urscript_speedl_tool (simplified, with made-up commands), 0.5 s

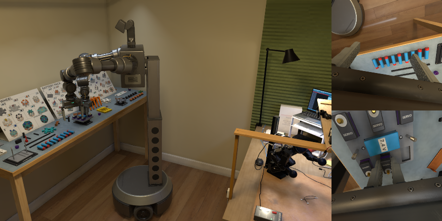R -661 830 2072, -10 99 13, -89 -14 43, 19. L -622 697 1677, 0 100 0, -79 0 -61, 110. Base. Camera 900, 0 36 93, 100 0 0

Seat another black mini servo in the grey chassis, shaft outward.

right: speedl(in_tool([0.005, 0.006, 0.016, 0.24, -0.14, -0.04]), a=5)
right: rq_move(255)
left: speedl(in_tool([0.000, 0.000, 0.000, 0.00, 0.00, 0.00]), a=5)
left: rq_move(0)
set_base([0.000, 0.000, 0.000])
